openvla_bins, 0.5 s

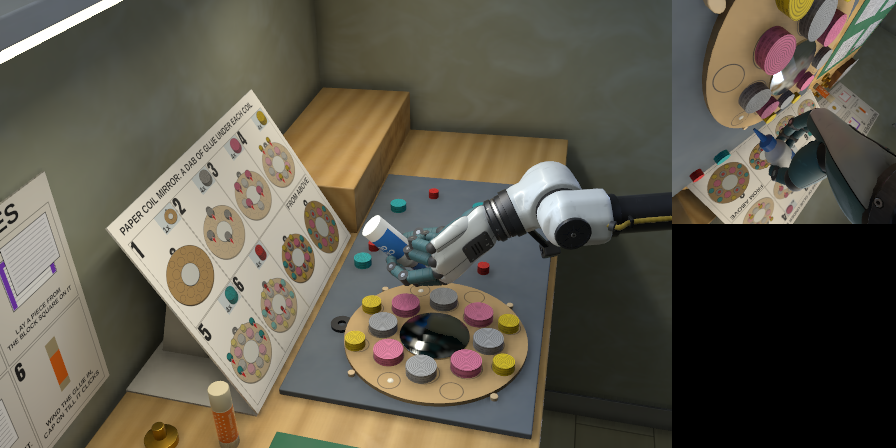R 97 41 1042, -77 -6 64, -43 79 -44, 29, tips 16 22 125, 24 66 125, 6 67 125, -10 43 56, -22 41 51. Base. Camera 684, -7 -85 -53

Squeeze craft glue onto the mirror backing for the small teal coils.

169 140 122 129 132 130 38 128 128 128 128 128 128 128 128 128 128 128 128 128 128 128 128 128 128
